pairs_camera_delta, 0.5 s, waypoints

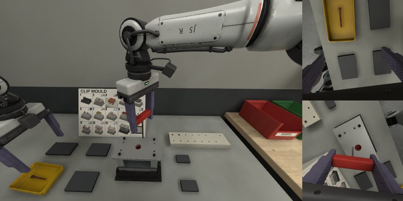R -32 76 362, 0 86 52, -60 41 -69, 75. L -400 181 378, 0 86 52, 3 -52 86, 128. Base. Camera 526, 0 -86 -51

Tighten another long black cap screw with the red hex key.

R: position x=-29 y=+5 z=-13 rotation rx=+0.1 ry=-45.5 rz=-27.5 grip=-10 | L: position x=+0 y=+0 z=+0 | base forward=+0 left=+0 turn_left=+0.0
